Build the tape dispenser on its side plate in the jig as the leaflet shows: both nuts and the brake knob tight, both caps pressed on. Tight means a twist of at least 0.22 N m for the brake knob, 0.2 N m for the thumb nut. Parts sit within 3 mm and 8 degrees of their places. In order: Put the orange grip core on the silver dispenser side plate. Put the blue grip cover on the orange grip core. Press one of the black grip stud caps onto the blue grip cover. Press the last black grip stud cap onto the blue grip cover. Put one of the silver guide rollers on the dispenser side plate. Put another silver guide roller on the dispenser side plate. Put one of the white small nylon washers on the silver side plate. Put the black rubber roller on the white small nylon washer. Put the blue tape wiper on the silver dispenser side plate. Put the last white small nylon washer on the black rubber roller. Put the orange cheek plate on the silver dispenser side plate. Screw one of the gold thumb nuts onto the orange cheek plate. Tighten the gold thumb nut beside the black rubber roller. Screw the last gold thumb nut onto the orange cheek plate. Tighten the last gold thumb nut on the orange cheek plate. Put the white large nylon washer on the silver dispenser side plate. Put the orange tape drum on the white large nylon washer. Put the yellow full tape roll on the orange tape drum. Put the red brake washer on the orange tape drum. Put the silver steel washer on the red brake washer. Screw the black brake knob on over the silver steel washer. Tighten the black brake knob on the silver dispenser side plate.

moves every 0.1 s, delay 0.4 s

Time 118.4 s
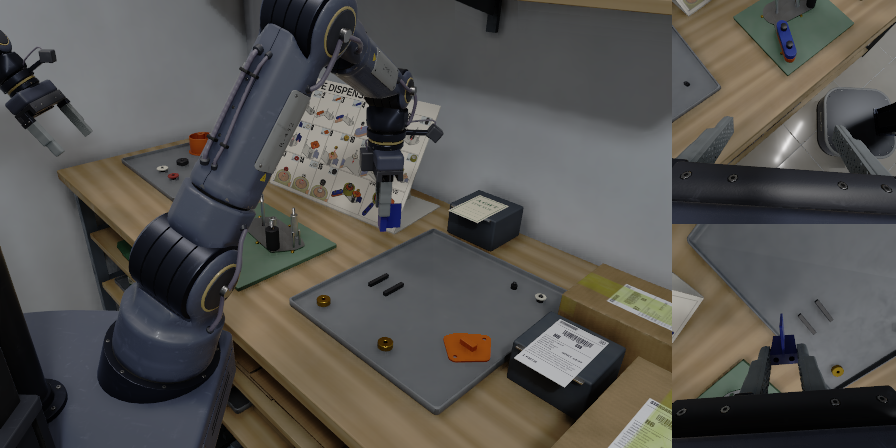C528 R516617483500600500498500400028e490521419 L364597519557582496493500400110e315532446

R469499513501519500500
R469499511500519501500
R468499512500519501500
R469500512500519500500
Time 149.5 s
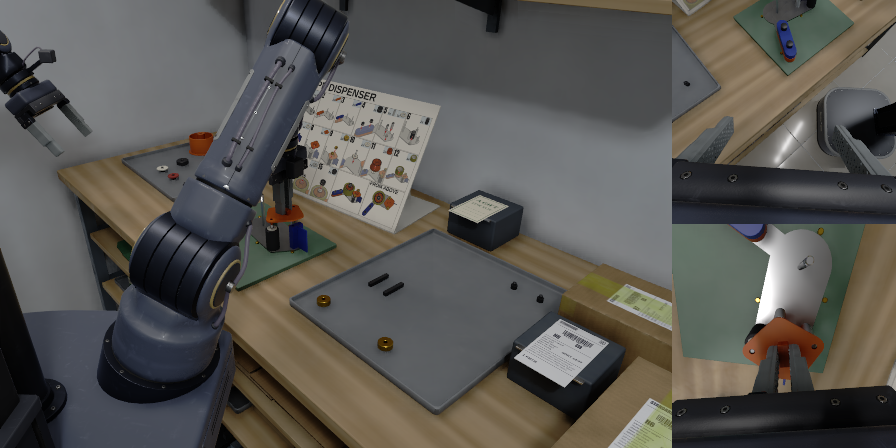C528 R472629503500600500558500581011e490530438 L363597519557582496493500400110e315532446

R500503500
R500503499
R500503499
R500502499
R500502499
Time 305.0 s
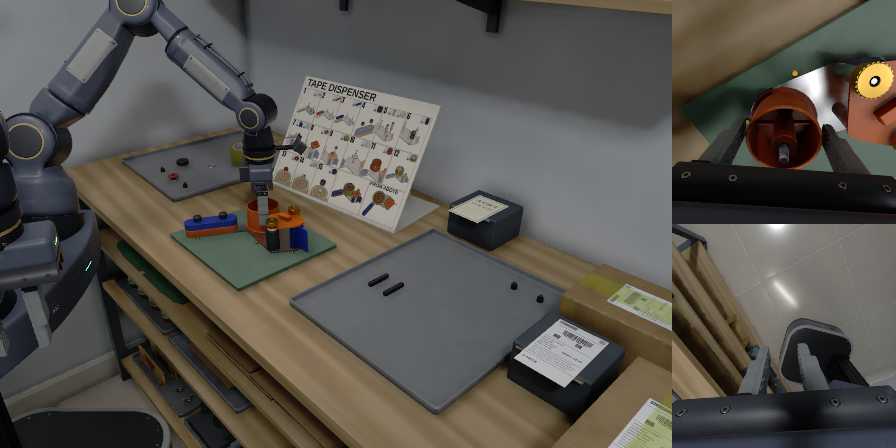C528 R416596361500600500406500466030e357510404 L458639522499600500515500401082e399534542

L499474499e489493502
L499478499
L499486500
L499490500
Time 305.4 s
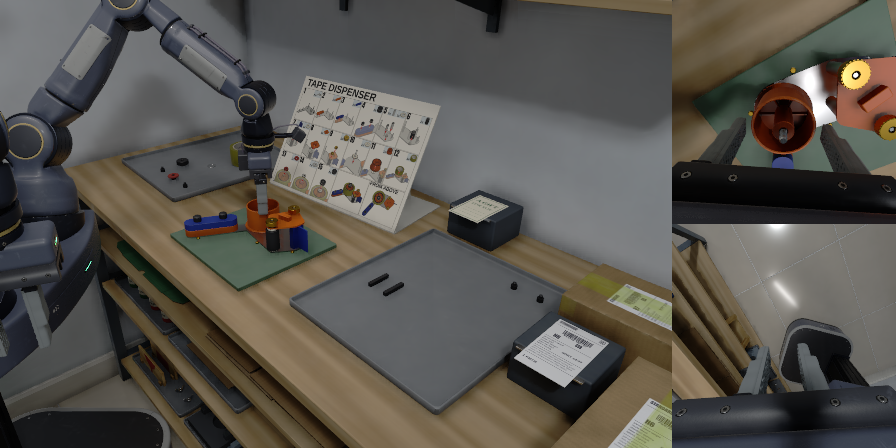C528 R416596361500600500406500466030e357510404 L458631522500600500515500401082e395530541

hold
hold
hold
hold
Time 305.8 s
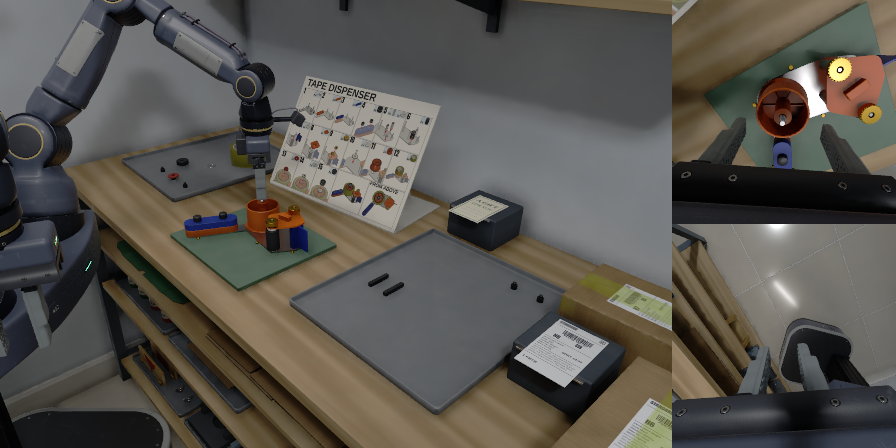C528 R416596361500600500406500466030e357510404 L458624522500600500515500401082e392528542

hold
L497499507500501500505
L494499514500502500500
L489500526500503499500
L485501535500504499509
L480499546500505500500
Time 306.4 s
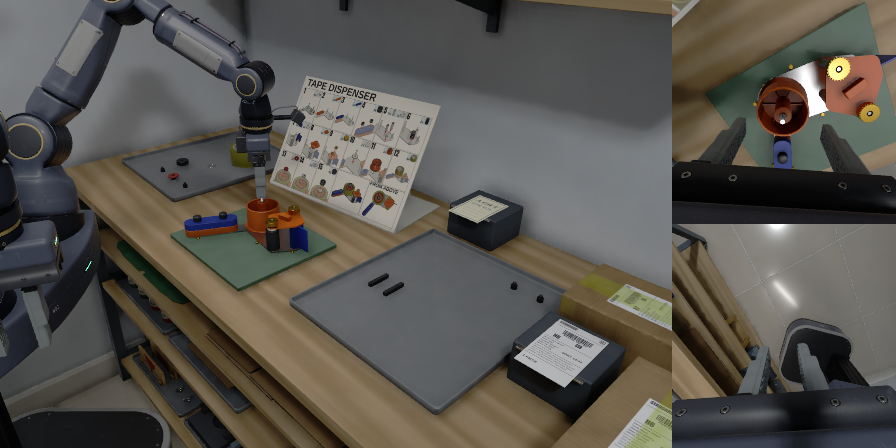C528 R417596361500600500406500466030e357510404 L458624522499600500514500401082e392528542

L478497552500505500505
L476498555500505500500
L476499555500506500504
L477499554501506500500
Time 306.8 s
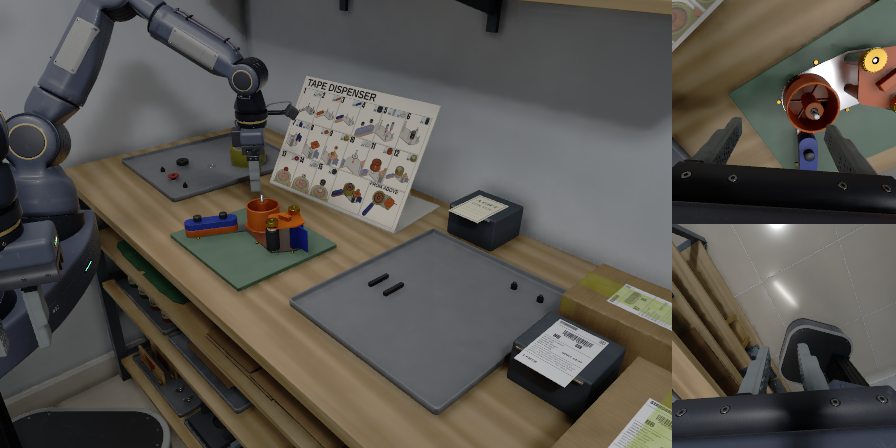C528 R416596361500600500406500466030e357510404 L452624536500600500508500400091e385526547

L477498554501506500505
L477499554500506501500
L477500556500506501503
L480502554500506500500
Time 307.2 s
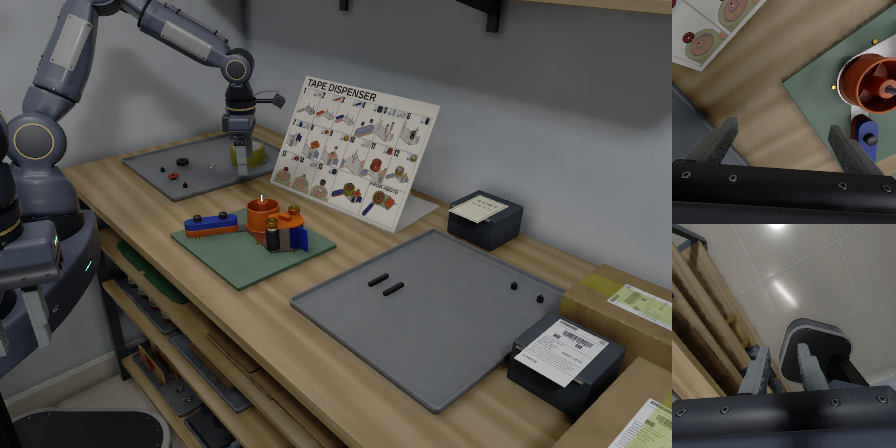C528 R416596361500600500406500466030e357510404 L443623559500600500500500400100e376525552

L483503552501505499500
L489504549501504500500
L494504546501504500500e504516519
L497506544500504500500
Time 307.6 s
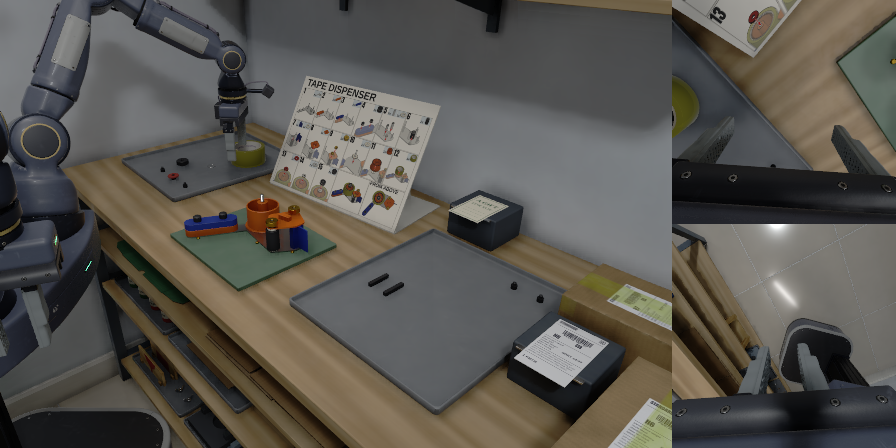C528 R416596361500600500406500466030e357510404 L434624585500600499490499400108e372526557

L499506542500503500500
L501507540500503500500
L501508539
L501508536501502500500
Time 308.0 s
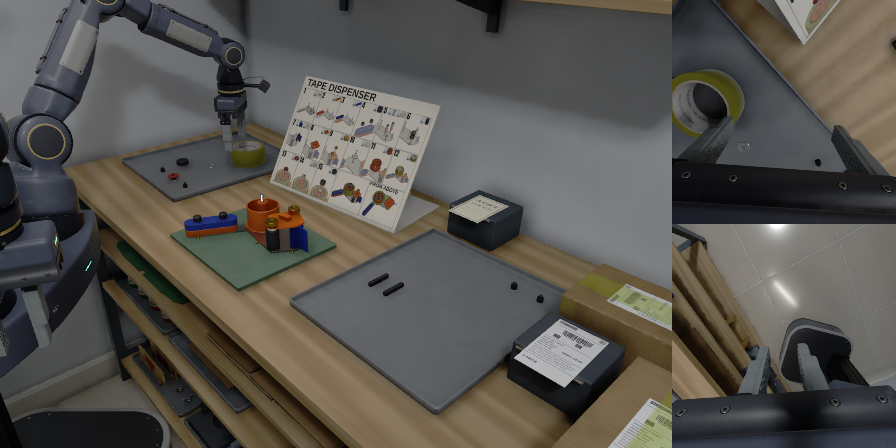C528 R416596361500600500406500466030e357510404 L432626602500600500485499401108e373532564

L502507533501502500500
L502507525501502499500
L502508517
L501509510501501500500
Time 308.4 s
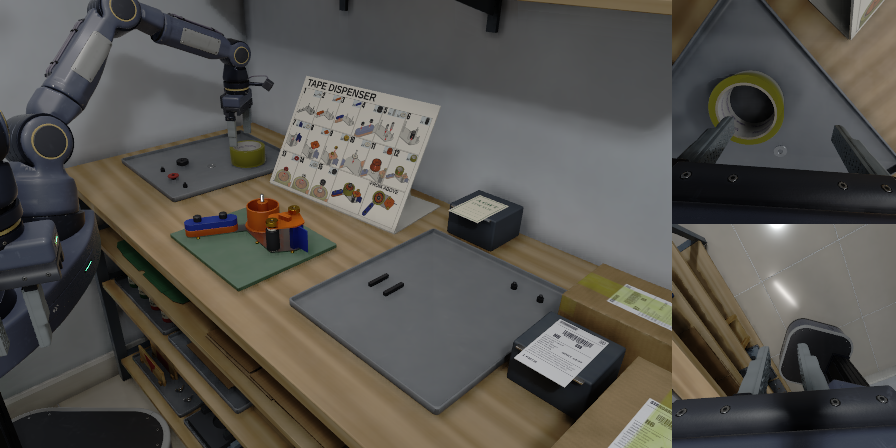C528 R416596361500600500406500466030e357510404 L433630620499600499481499402108e378542571

L500509505
L500506501
L499503500
L499501499
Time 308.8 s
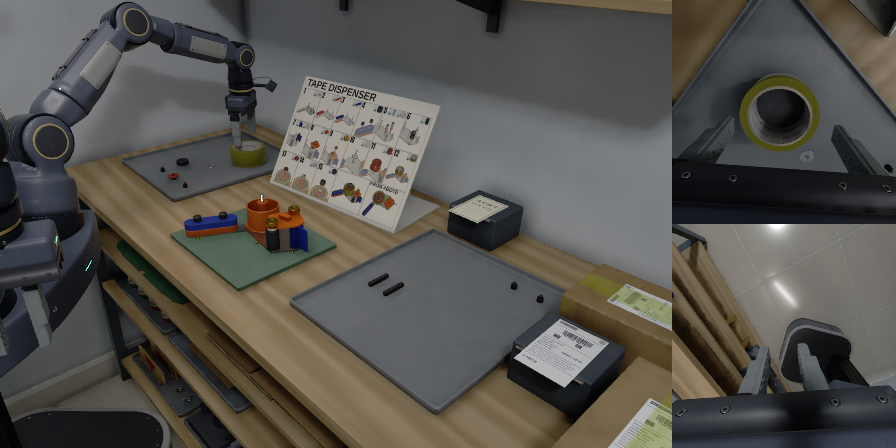C528 R416596361500600500406500466030e357510404 L434633627500600500480500402108e380549575

hold
hold
hold
hold
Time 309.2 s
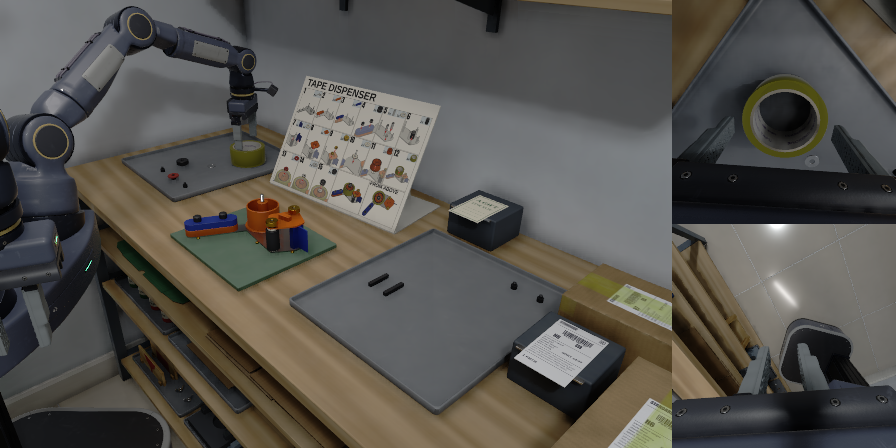C528 R416596361500600500406500466030e357510404 L434636627500600500480500402108e381550576

hold
L499498499
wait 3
L500499499
hold
L500501499
L500502499
L501503498
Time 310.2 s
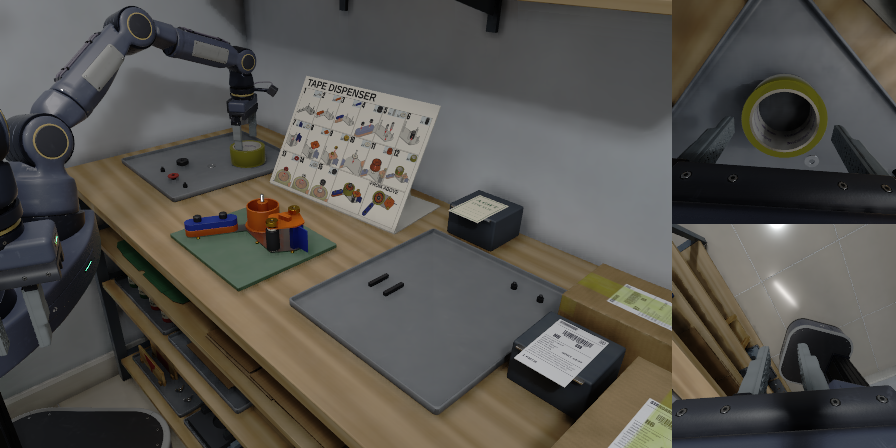C528 R416596361500600500406500466030e357510404 L434635627500600500480500402108e381550576

L501504498
L499505498
L498505499
L499505499
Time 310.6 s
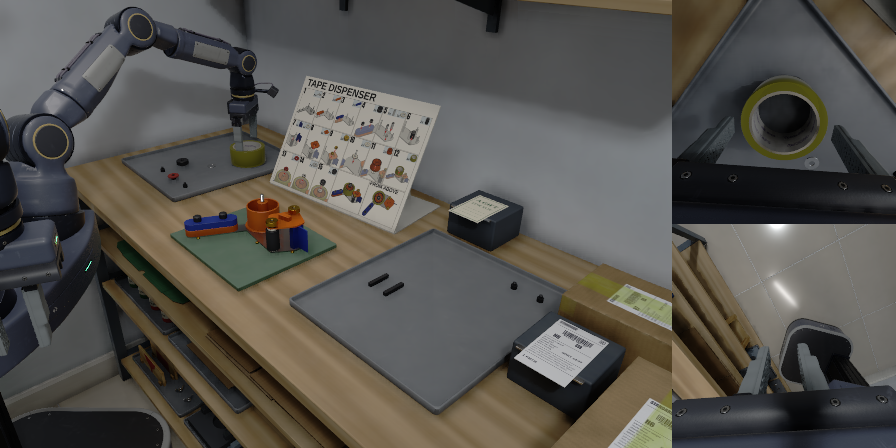C528 R416596361500600500406500466030e357510404 L435636627500600500480500402108e382551576

L500507500
L500507500
L499506500
L499505499
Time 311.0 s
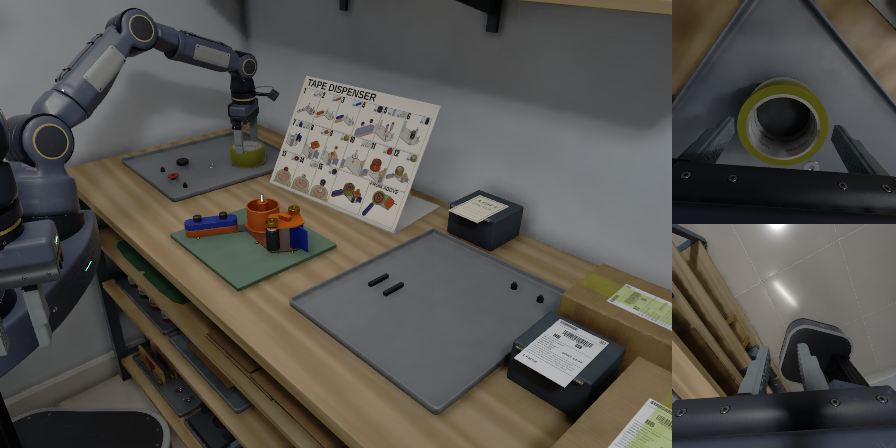C528 R416596361500600500406500466030e357510404 L435639626500600500480500402108e382552576

L499504499
L499503499
L498502499
hold
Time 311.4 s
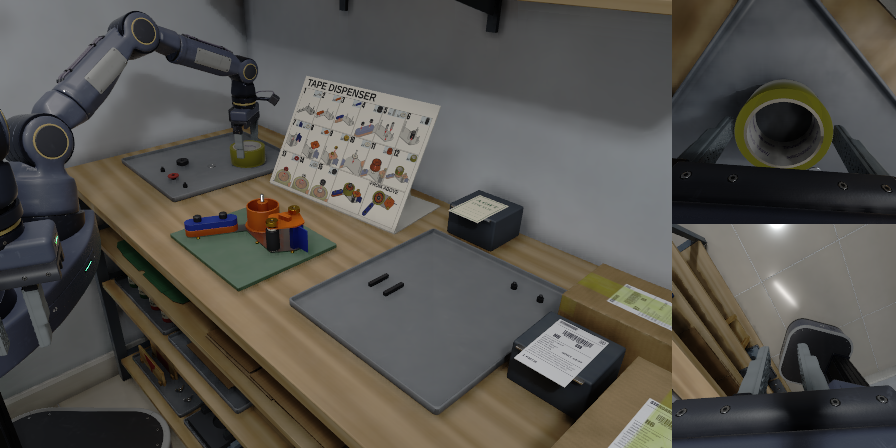C528 R416596361500600500406500466030e357510404 L435642627499600500480500402108e382553577

hold
hold
L500498499500500500481
hold
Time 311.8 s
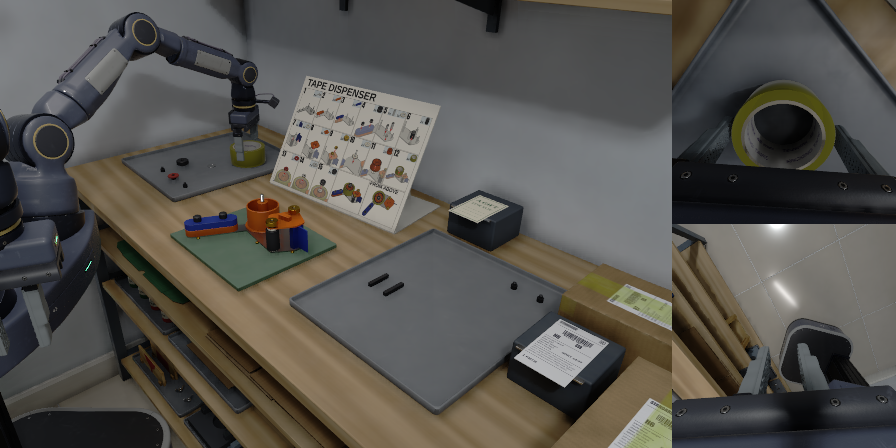C528 R416596361500600500406500466030e357510404 L434643627499600500480500402108e382553577

L499499499
hold
hold
hold
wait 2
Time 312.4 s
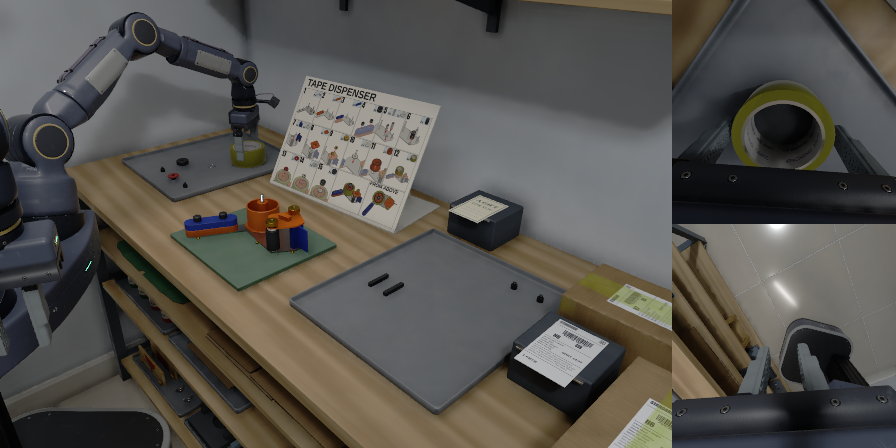C528 R416596361500600500406500466030e357510404 L434643627499600500480500402101e382553577

L499495499
L499491499
L499485498
L498480496
L497474489
L496470480
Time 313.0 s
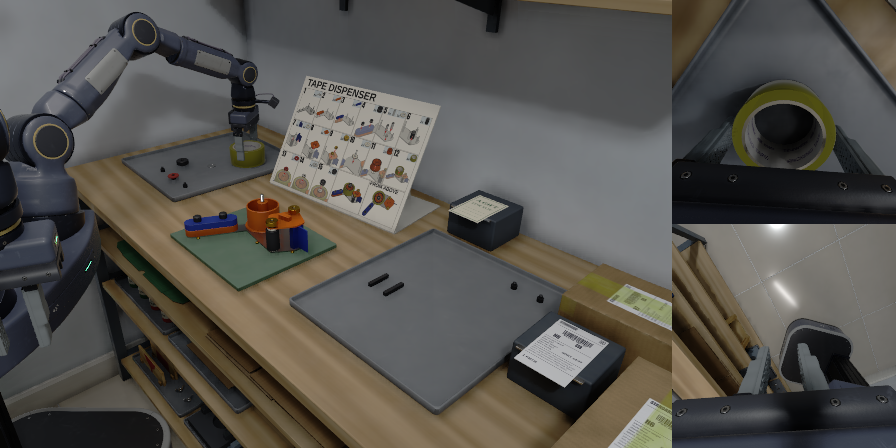C528 R416596361500600500406500466030e357510404 L434642626499600500480500402101e382553577

L495471467
L494471457
L493473452
L493472448
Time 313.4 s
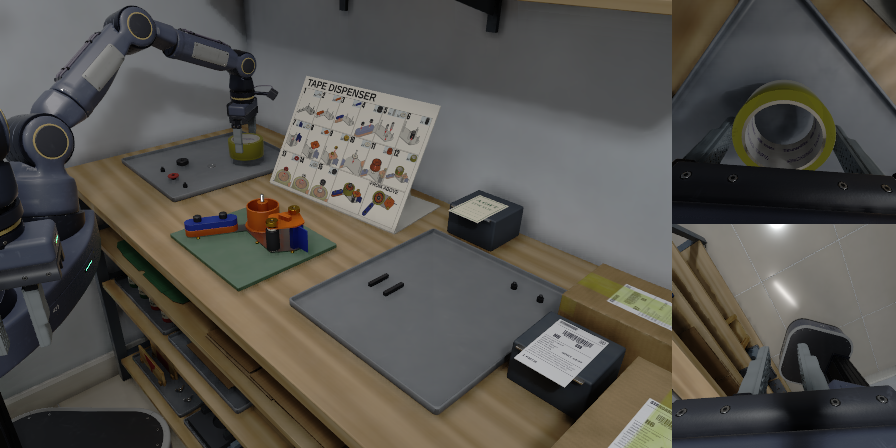C528 R416596361500600500406500466030e357510404 L434633622500600500480500402101e379546573

L494476448
L497479447
L504485447499500500500
L511490446
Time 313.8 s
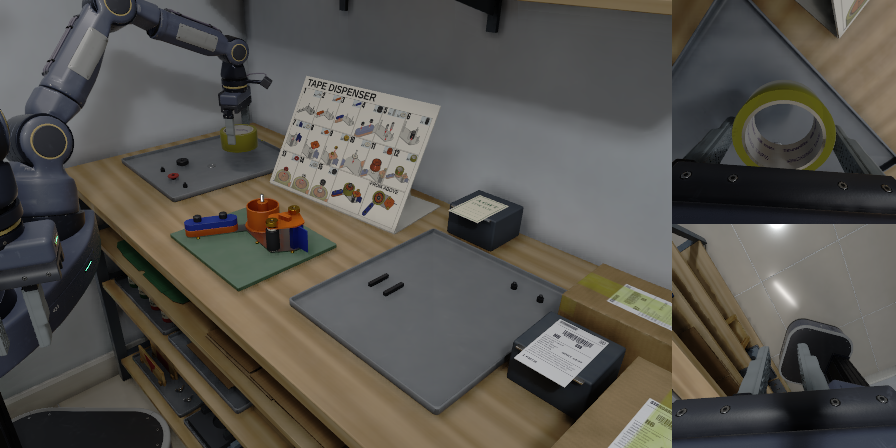C528 R416596361500600500406500466030e357510404 L431622604500600501480500402101e372531563

L517496446
L521498445
L522500446e511501497
L523500448
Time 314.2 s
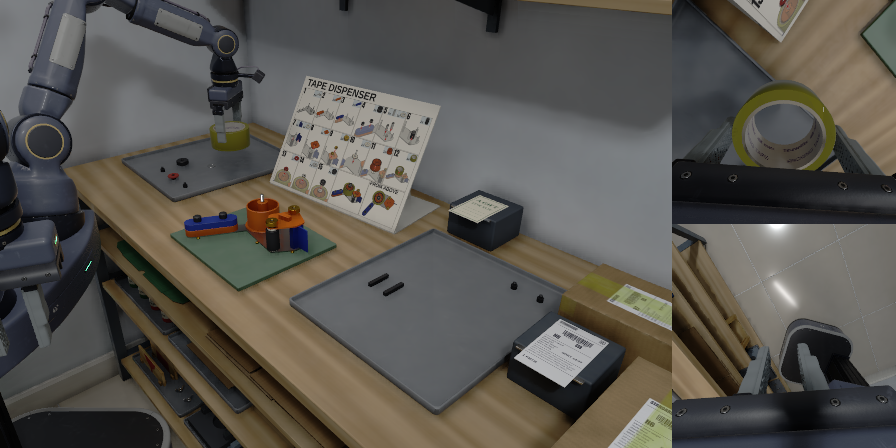C528 R416596361500600500406500466030e357510404 L431616584500600500480500402101e367523554

L523501448
L524501447
L524500445
L523498445
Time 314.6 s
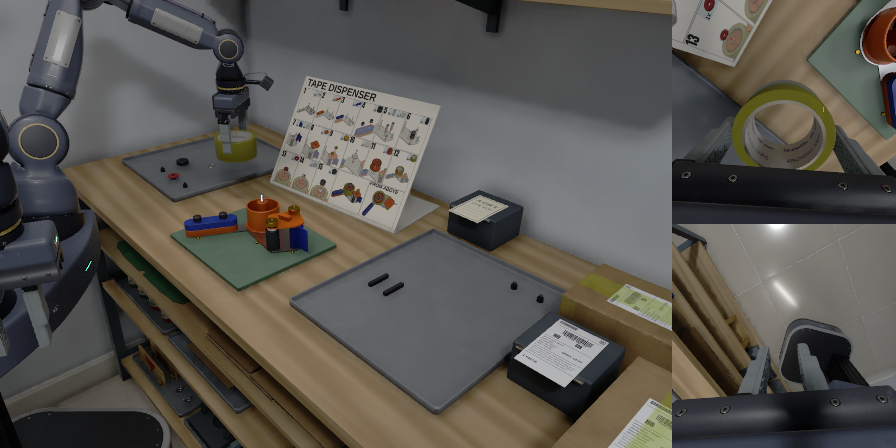C528 R417596361500600500406500466030e357509404 L440616562499600500480500402101e372523552

L521498450
L518500460
L514502469
L509504480
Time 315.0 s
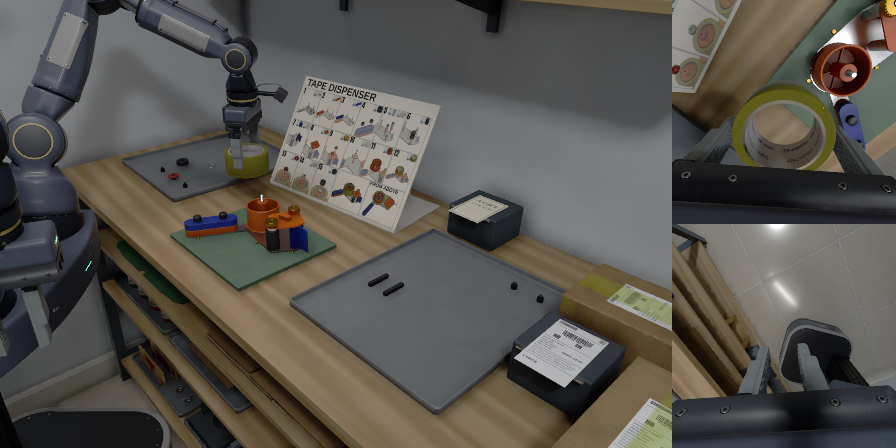C528 R417596361500600500406500466030e357509404 L451616536499600500480500402101e381525548

L504506490
L500508496
L499509499
L499509500
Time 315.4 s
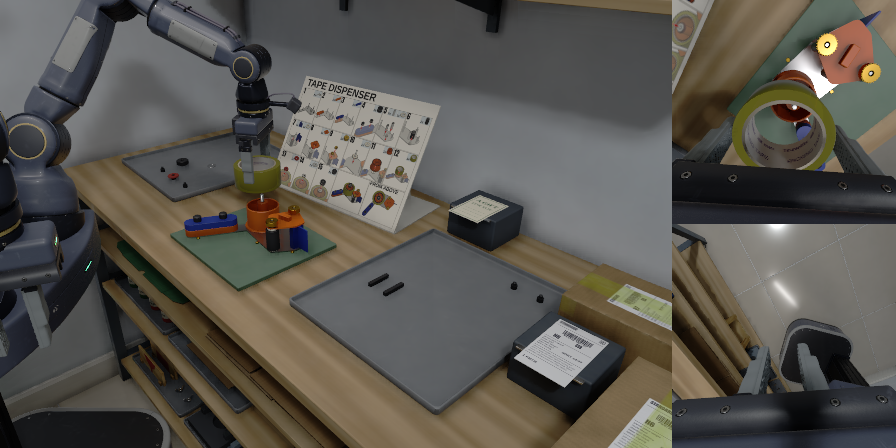C528 R417596361500600500406500466030e357509404 L457617524499600500480500402101e389527544

L499509501
L499507501
L499504500
L499502500
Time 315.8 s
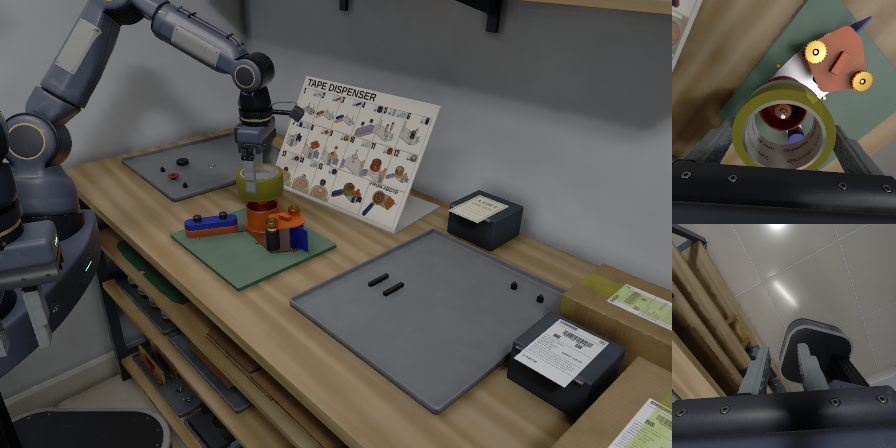C528 R416596361500600500406500466030e357509404 L458621522500600500480500402101e391529544

hold
L499500500
hold
hold
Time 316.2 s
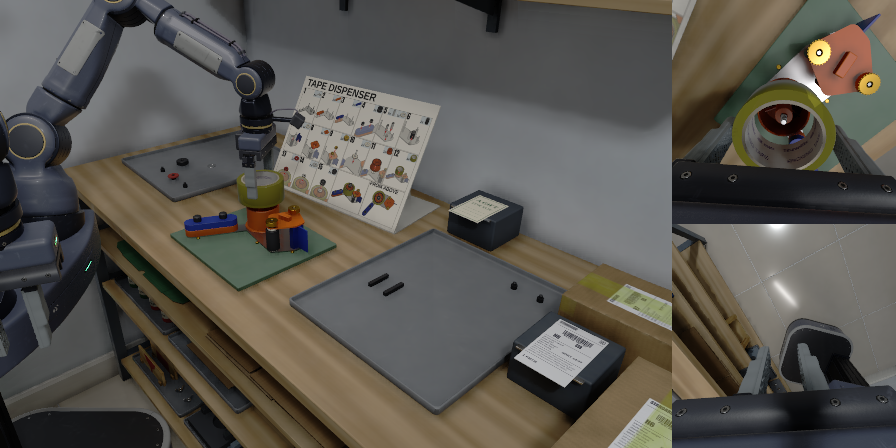C528 R416596361500600500406500466030e357509404 L458624522500600500480500402101e392529544

hold
hold
hold
L499499501
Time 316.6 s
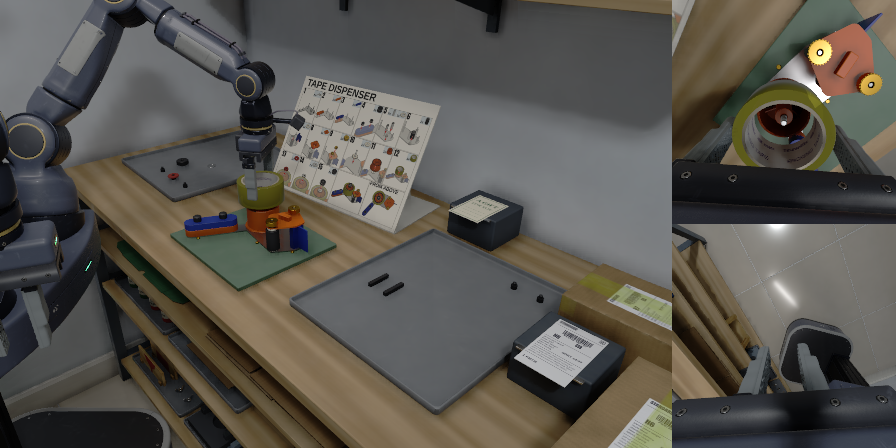C528 R416596361500600500406500466030e357509404 L458624522500600500480500402101e392529544

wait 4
L499499500
L499500500
L499501500
L499502500
L500503500
L500503500
L500503500
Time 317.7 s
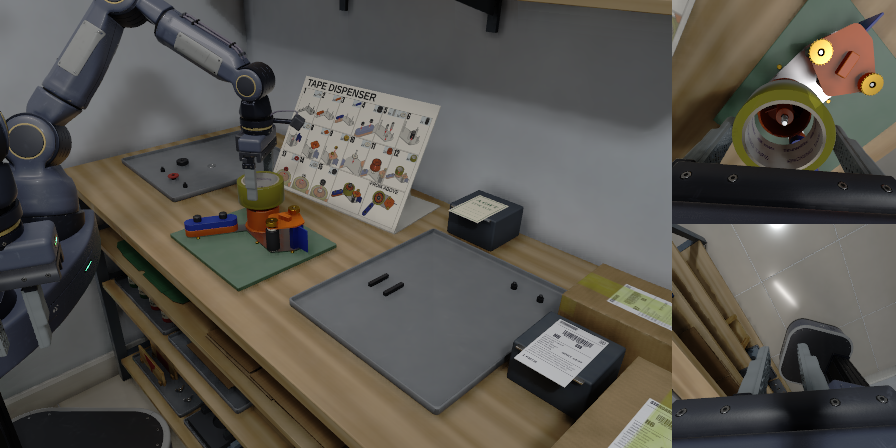C528 R416596361500600500406500466030e357509404 L458625522500600500480500402101e392529544

L499502500
L499502500
L499502500
L499503499
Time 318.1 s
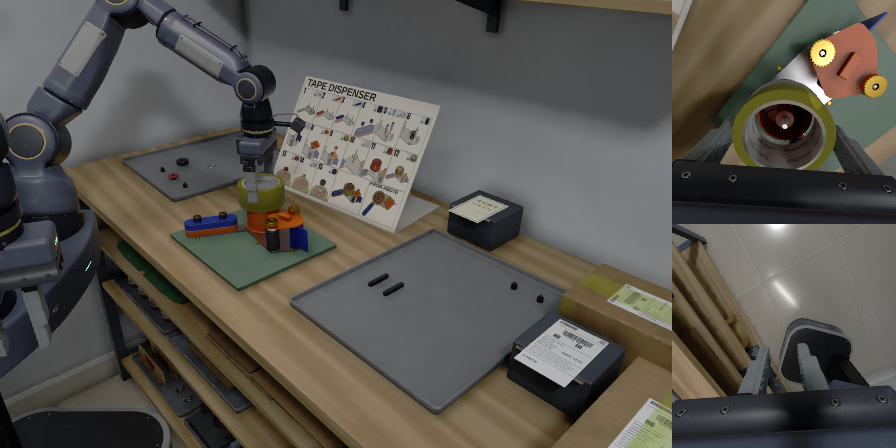C528 R417596361500600500406500466030e357509404 L458627522500600500480500402101e393530544

L499502499
L499502499
L500502500
hold
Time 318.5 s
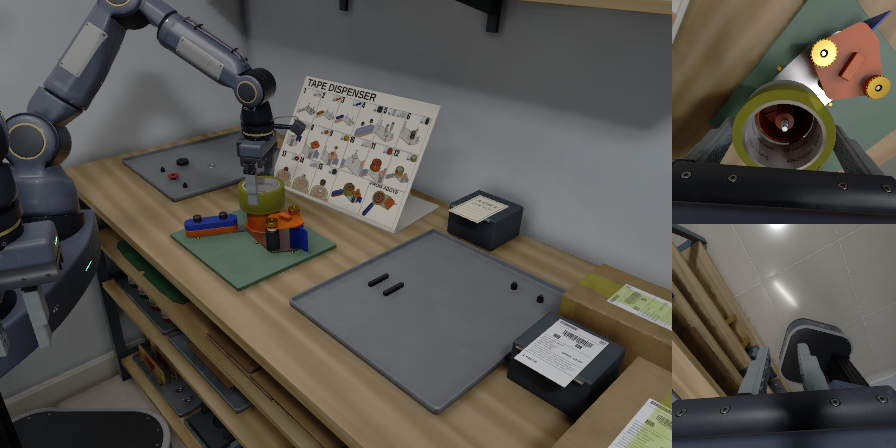C528 R416596361500600500406500466030e357509404 L458628522500600500480500402101e394531544

L499500501
L499500500
L499500500
hold
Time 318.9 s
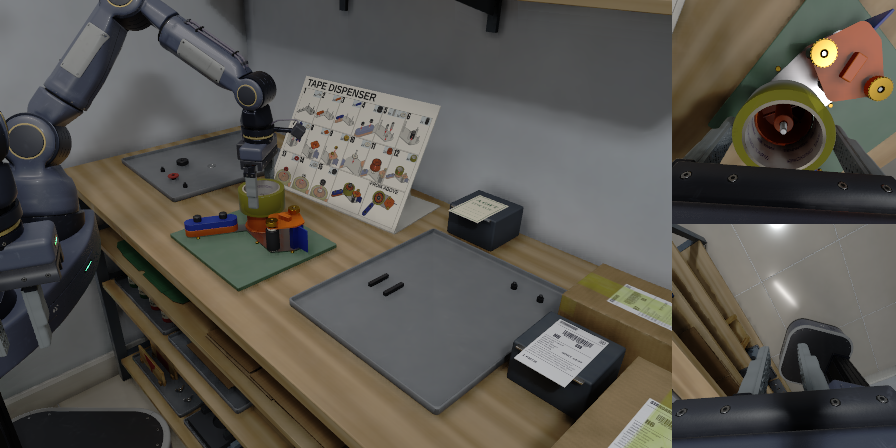C528 R417596361500600500406500466030e357509404 L458629522500600500480500402101e395531544

hold
hold
L498500500
L498503500
L498505501
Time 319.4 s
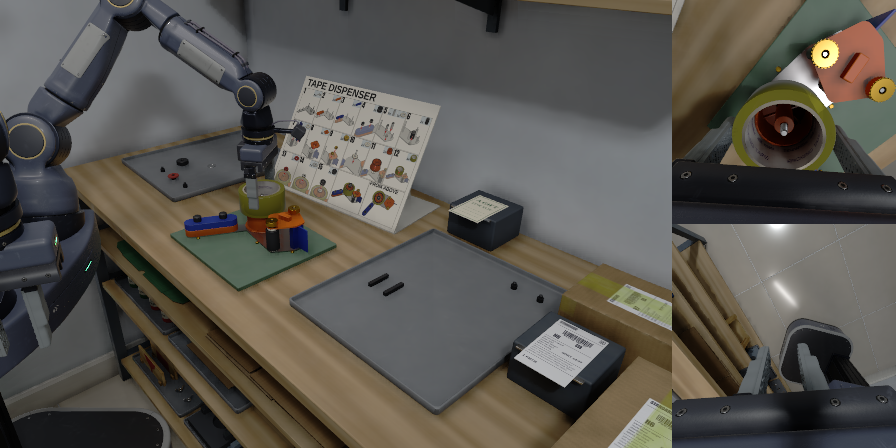C528 R416596361500600500406500466030e357509404 L458630522500600500480500402101e395531544

L498507501
L498508501
L499508500
L499508500
L499507501e504505504
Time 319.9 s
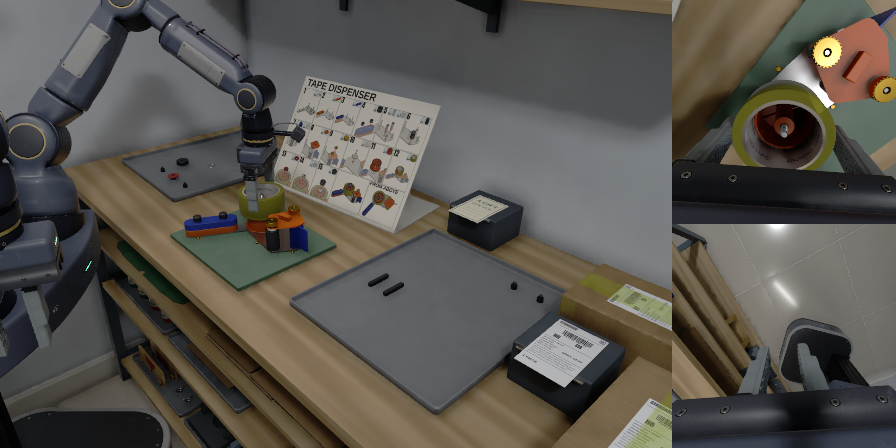C528 R417596361500600500406500466030e357509404 L458632522500600500480500402101e395532544

L499506501
L498505501
L498504500
L499503500
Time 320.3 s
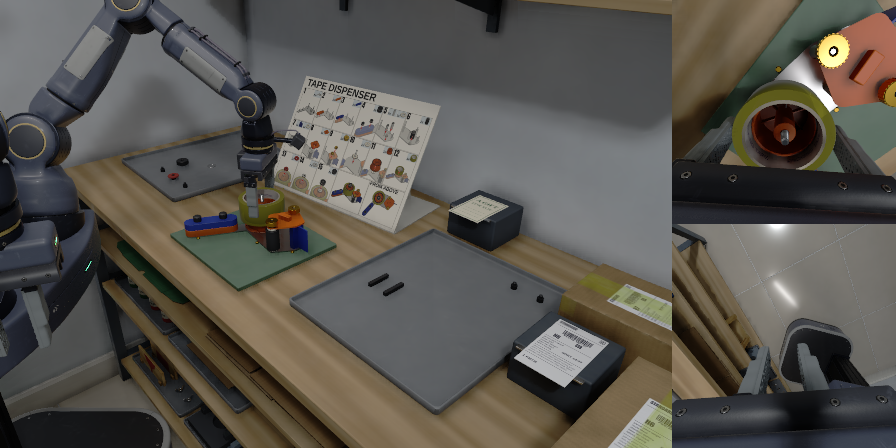C528 R417596361500600500406500466030e357509404 L458635522500600500479500402101e397533545

L500503499
L500502499
L499500499
hold
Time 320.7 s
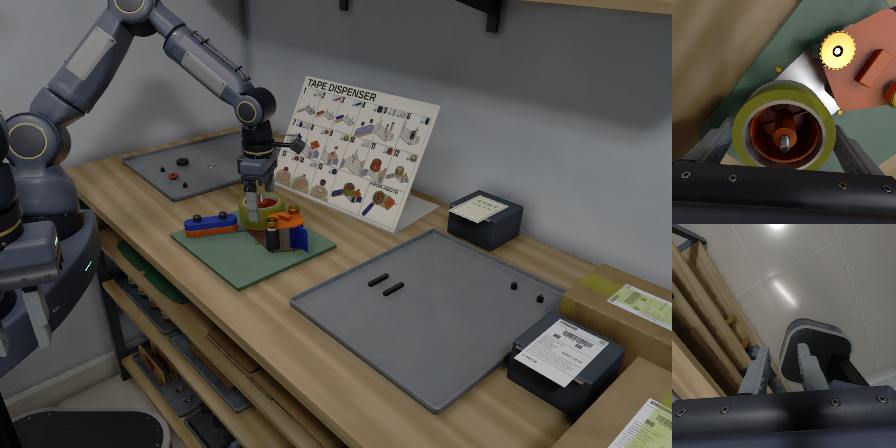C528 R416596361500600500406500466030e357509404 L458638522499600500480500402101e398534545

L499499500
L499500500
hold
hold
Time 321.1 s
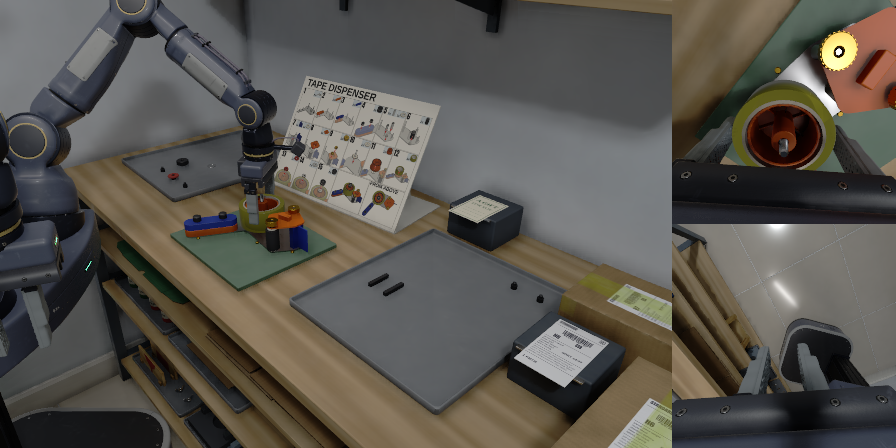C528 R416596361500600500406500466030e357509404 L458639522500600500480500402101e398535545

hold
L499499500500500500514
hold
hold
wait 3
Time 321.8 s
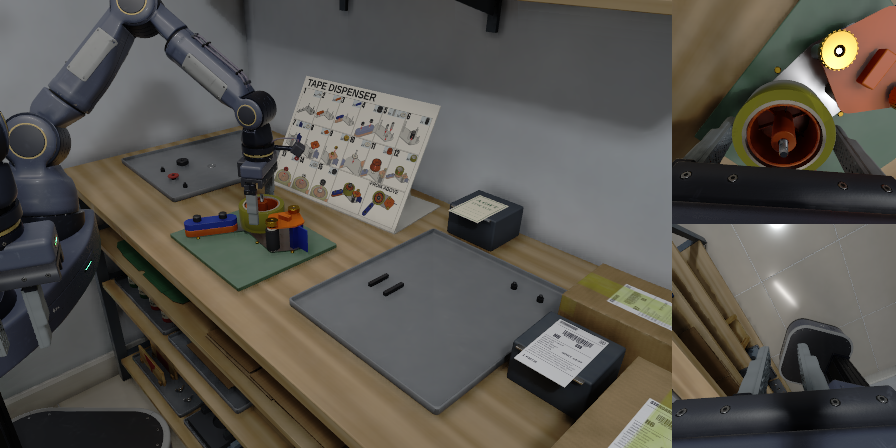C528 R416596361500600500406500466030e357509404 L458639522500600500480500402105e399535545

L499498500
L500497500
L500494500
L500491500
L500485500
L499480500
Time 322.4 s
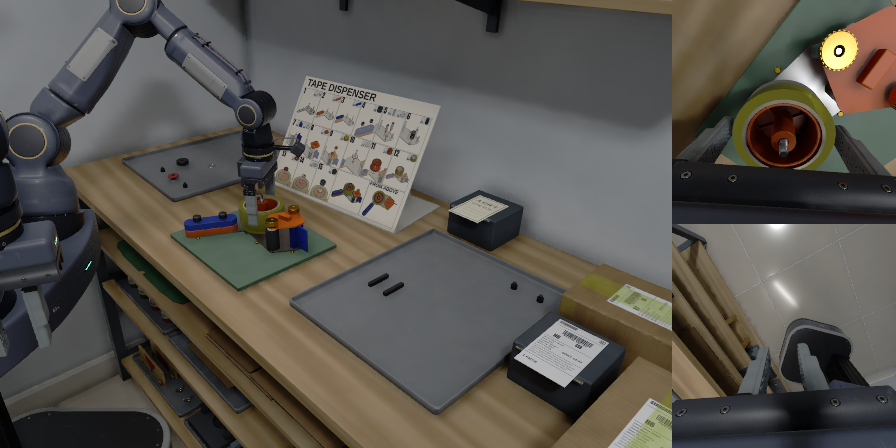C528 R416596361500600500406500466030e357509404 L458639522499600500480500402110e398535545

L499476499
L499476499
L500479500
L499484501
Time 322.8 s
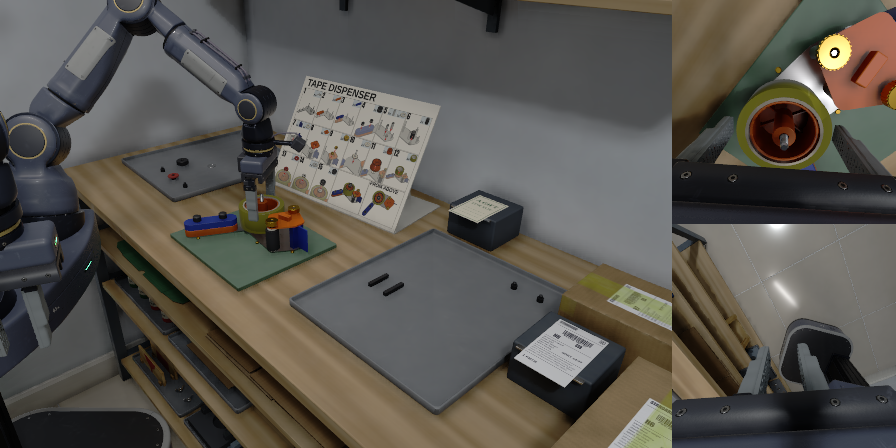C528 R417596361500600500406500466030e357509404 L458633522500600500480500402110e396532545

L499491501
hold
L499499500
hold
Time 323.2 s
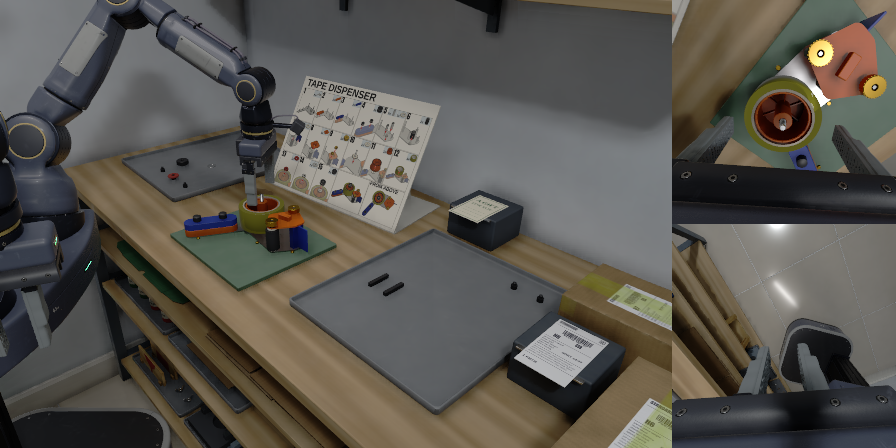C528 R416596361500600500406500466030e357509404 L458624522500600500480500402110e393530545

hold
L494500504
L489500510500499500492
L480501520500497500500
L473503527500495500484
L465503533500495499500
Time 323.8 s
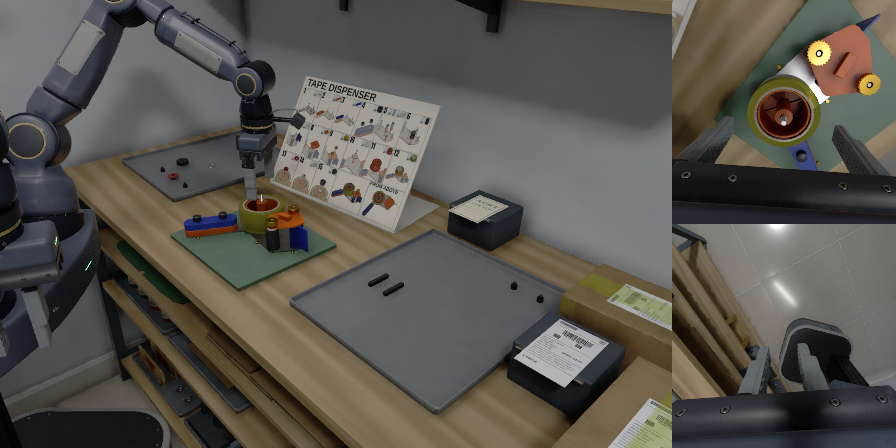C528 R416596361500600500406500466030e357509404 L458624522500600500480500402110e392529545

L460502536500494499491
L458501539500494500500
L459501540500494501492
L459502540500494501500
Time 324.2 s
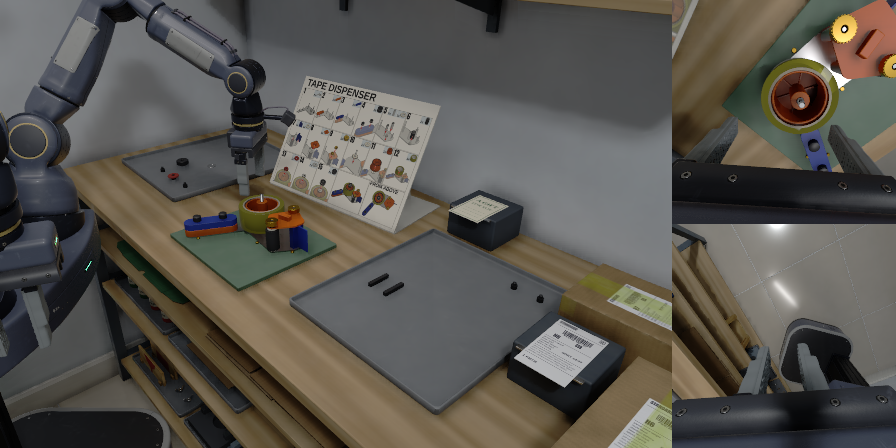C528 R416596361500600500406500466030e357509404 L449625531500600500484500401094e382525548

L458503540500494500492
L457504540500494500500
L458504539500494500492
L458504540501493500500
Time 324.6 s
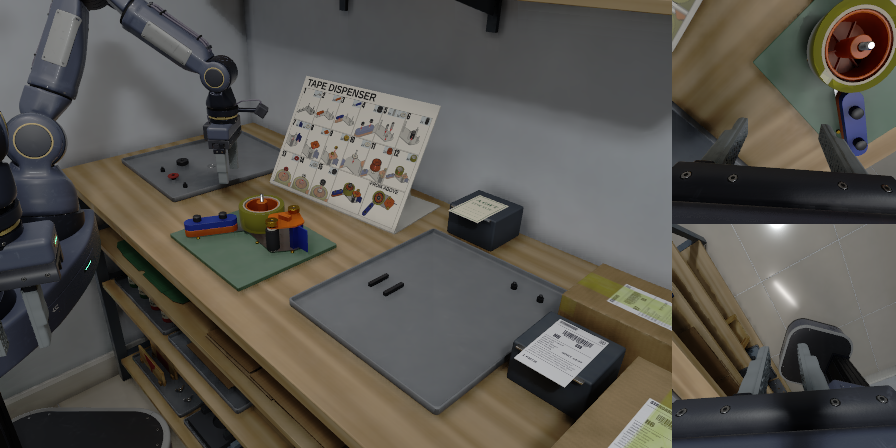C528 R416596361500600500406500466030e357509404 L433626547500600500493500400077e368520549

L457503540501493500492
L457504538500494501500
L458505539500494501495
L463507538500495500500
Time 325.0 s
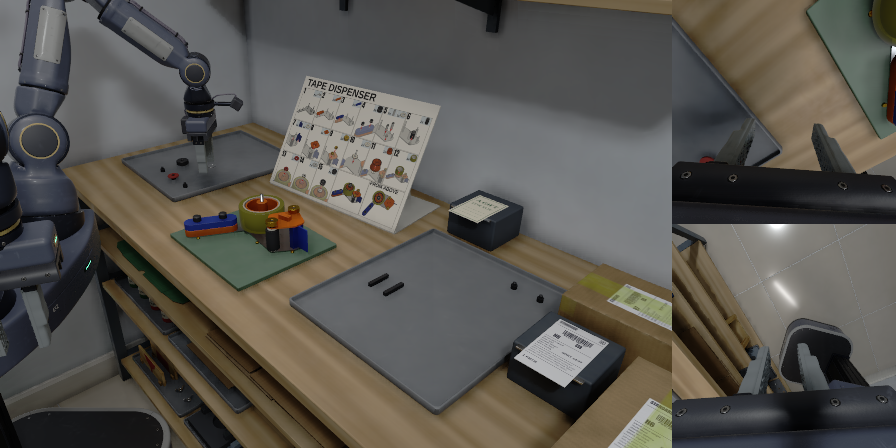C528 R416596361500600500406500466030e357509404 L416628564500600499502499400061e358517548

L470509533500496500500
L477513525501497500500
L482516519
L487518513
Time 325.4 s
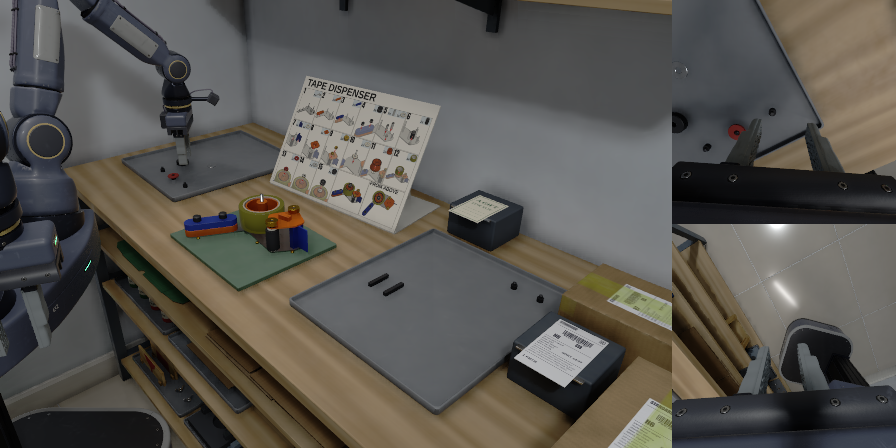C528 R416596361500600500406500466030e357509404 L397630583500600499511499401048e354517547

L491517509500500500503
L493515506
L495511504
L497508502
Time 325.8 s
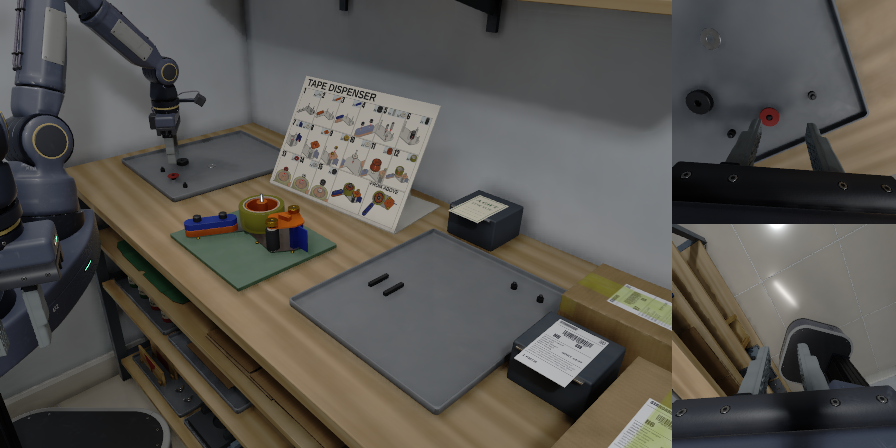C528 R416596361500600500406500466030e357509404 L389637592500600500514500401048e356519552

L499506500500500500495
L499505499
hold
L499501500
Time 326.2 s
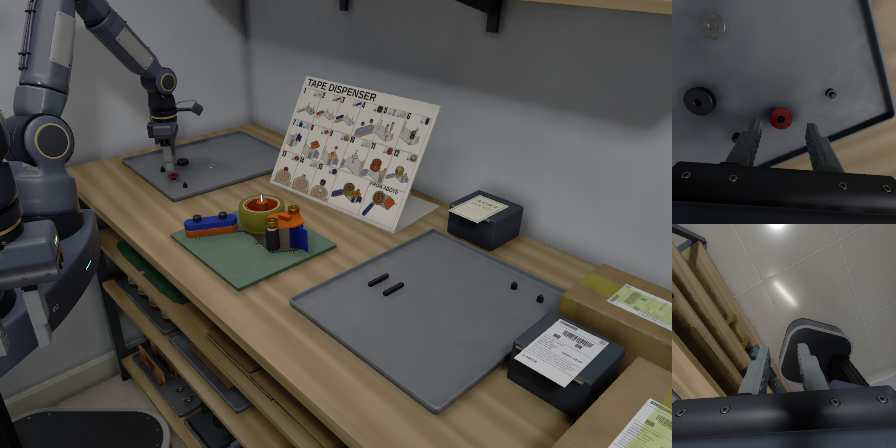C528 R416596361500600500406500466030e357509404 L387642594500600500514500401051e358522555

hold
hold
hold
L499499499
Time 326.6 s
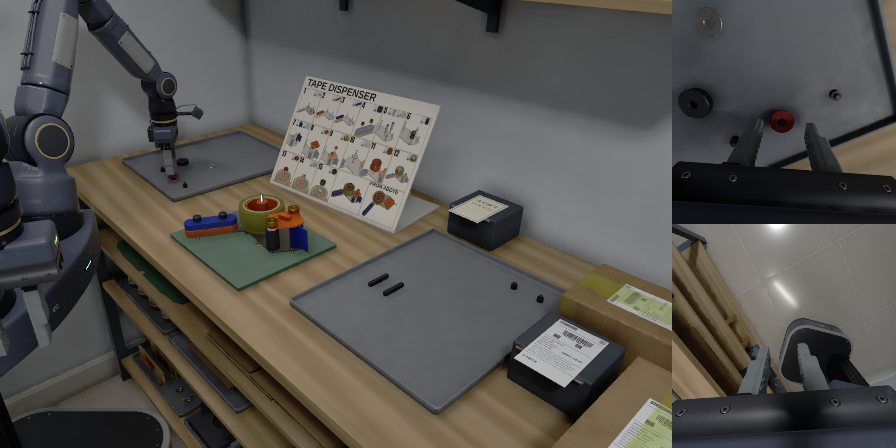C528 R416596361500600500406500466030e357509404 L387644594500600499514499401046e359523556

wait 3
L500500500
hold
L500502500
L499504500500500500503
L499505500
L499505500500500500497
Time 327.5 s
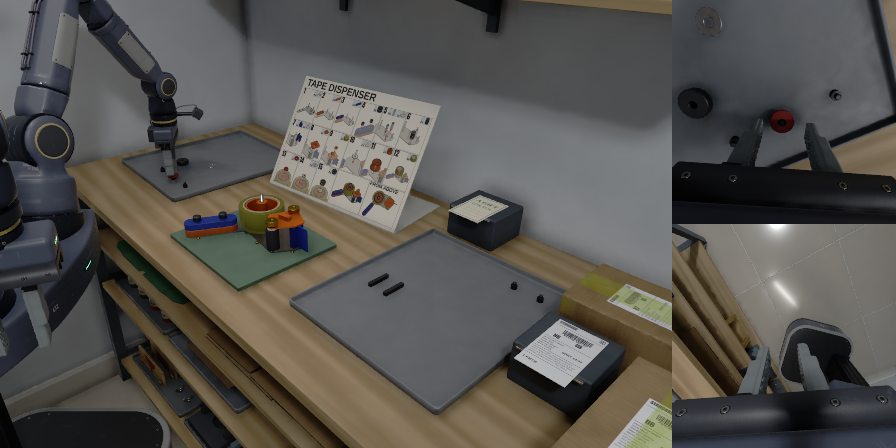C528 R416596361500600500406500466030e357509404 L388644594500600499514499401046e359523557

L499505500
L499504500501500500492
L499503501
L500503500500500500492
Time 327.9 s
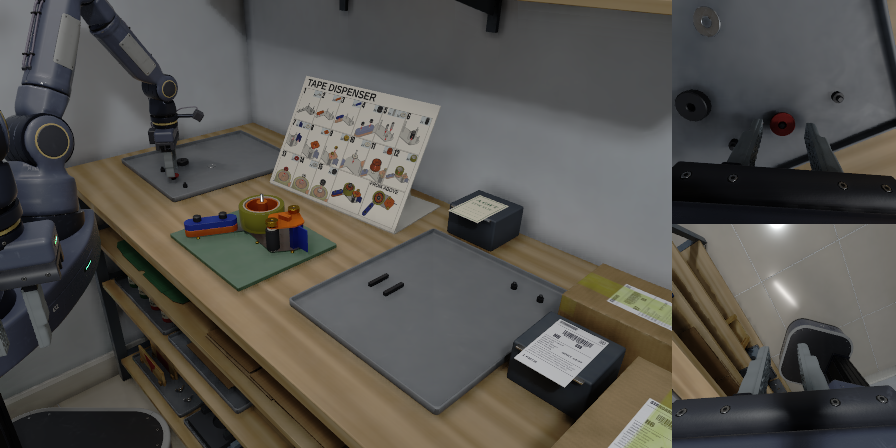C528 R416596361500600500406500466030e357509404 L388646594500600499514499401049e360524558

L499502500
L499501500
hold
hold
